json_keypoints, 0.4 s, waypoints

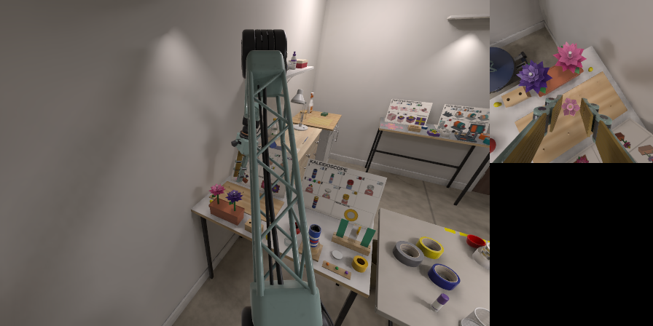R 554 -682 226, 15 18 -97, 79 -62 1, 43. Base. Camera 26 133 884, 44 -74 -51, -86 -51 0
{"arm": {"points": [535.6, -703.9, 343.0, 529.3, -662.7, 226.1, 579.0, -701.6, 226.8]}, "base": [0.0, 0.0, 0.000]}

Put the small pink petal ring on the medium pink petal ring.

{"arm": {"points": [540.0, -684.3, 423.0, 543.3, -645.4, 306.6, 578.5, -682.8, 306.4]}, "base": [-0.2, 0.0, 0.000]}
